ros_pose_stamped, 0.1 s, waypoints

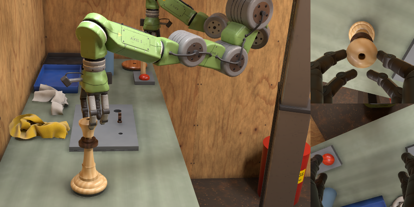R 504 -226 217, 0 0 -100, 0 100 0, 126, tips 18 -74 147, 18 74 147, -18 74 147, -18 -74 147. L 461 575 221, 0 0 -100, 60 -80 0, 46, tips 18 30 147, 18 -32 147, -18 -16 144, -18 16 143. Base. Camera 47 1624 735, 21 -90 -38, -97 -24 4
right_pose: {position: {x: 0.5041, y: -0.2256, z: 0.2170}, orientation: {x: 0.000, y: -1.000, z: 0.000, w: 0.001}}
right_gripper: {position: 0.1261}
right_thumb: {thumb_x: 0.0184, thumb_y: -0.0738, thumb_z: 0.1467}
right_index: {index_x: 0.0184, index_y: 0.0736, index_z: 0.1467}
right_middle: {middle_x: -0.0184, middle_y: 0.0736, middle_z: 0.1467}
right_ring: {ring_x: -0.0184, ring_y: -0.0736, ring_z: 0.1467}
left_pose: {position: {x: 0.4614, y: 0.5753, z: 0.2215}, orientation: {x: 0.948, y: 0.318, z: 0.001, w: 0.001}}
left_gripper: {position: 0.0462}
left_thumb: {thumb_x: 0.0182, thumb_y: 0.0300, thumb_z: 0.1468}
left_index: {index_x: 0.0184, index_y: -0.0322, index_z: 0.1467}
left_middle: {middle_x: -0.0184, middle_y: -0.0161, middle_z: 0.1438}
left_ring: {ring_x: -0.0184, ring_y: 0.0159, ring_z: 0.1431}
base: {forward: 0.0000, left: 0.0000, turn_left: 0.000}

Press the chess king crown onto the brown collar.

right_pose: {position: {x: 0.5041, y: -0.2262, z: 0.2169}, orientation: {x: 0.000, y: -1.000, z: 0.000, w: 0.000}}
left_pose: {position: {x: 0.4614, y: 0.5753, z: 0.2173}, orientation: {x: 0.948, y: 0.318, z: 0.002, w: -0.002}}
left_gripper: {position: 0.0318}
left_thumb: {thumb_x: 0.0182, thumb_y: 0.0191, thumb_z: 0.1445}
left_index: {index_x: 0.0184, index_y: -0.0157, index_z: 0.1434}
left_middle: {middle_x: -0.0184, middle_y: -0.0158, middle_z: 0.1437}
left_ring: {ring_x: -0.0184, ring_y: 0.0156, ring_z: 0.1430}
base: {forward: -0.0002, left: -0.0001, turn_left: 0.000}
